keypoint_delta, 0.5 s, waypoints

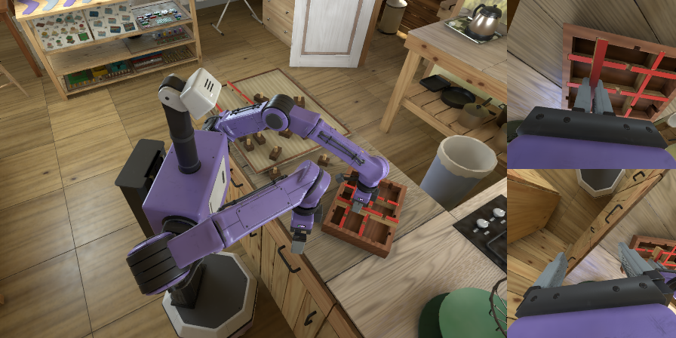R 115 730 420, 0 100 0, 16 0 99, 94. L 366 935 637, 0 100 0, 47 0 88, 11. Base. Camera 1067, 0 75 66, 100 0 0

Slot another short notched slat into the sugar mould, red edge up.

R500500500 L500534502497500490507500509
